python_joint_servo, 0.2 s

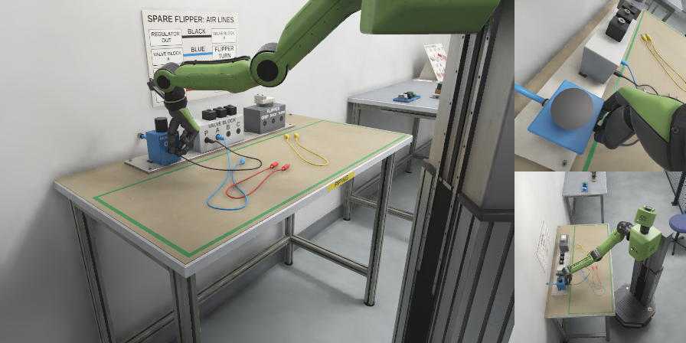R joints 38 16 49 -92 125, 583 -349 904, 34 26 -91, -62 -67 -42, 6, tips 11 35 123, 27 57 126, 4 55 126, -10 43 56. Torso joints 857. Base. Camera 278 670 1245, 5 -93 -37, -100 -5 -1
arm.servo_j([0.663, 0.274, 0.861, -1.609, 2.175])
arm.gripper.move(0.006)
arm.move_thumb(0.011, 0.035, 0.123)
arm.move_index(0.027, 0.057, 0.126)
arm.move_middle(0.004, 0.055, 0.126)
arm.move_ring(-0.010, 0.043, 0.056)
torso.move(0.857)
base.move(0.000, 0.000, 0.000)

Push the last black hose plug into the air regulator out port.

arm.servo_j([0.628, 0.272, 0.923, -1.633, 2.178])
arm.gripper.move(0.000)
arm.move_thumb(0.018, 0.062, 0.112)
arm.move_index(0.021, 0.040, 0.119)
arm.move_middle(0.005, 0.041, 0.118)
